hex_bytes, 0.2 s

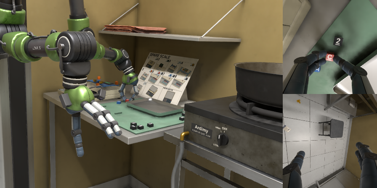R -98 275 691, 44 81 -38, 62 -58 -53, 126, tips 0 -75 146, 12 74 147, -12 74 147. L -58 394 1647, -8 100 2, 97 9 -24, 15, tips 0 16 145, 12 -16 146, -12 -16 147. Base. Camera 423, 1 21 98, 100 -5 0

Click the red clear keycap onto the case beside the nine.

8008008008008008000008008008008008008008008008007D4756705802809890FED8008008008008107FA8008117FB800800800
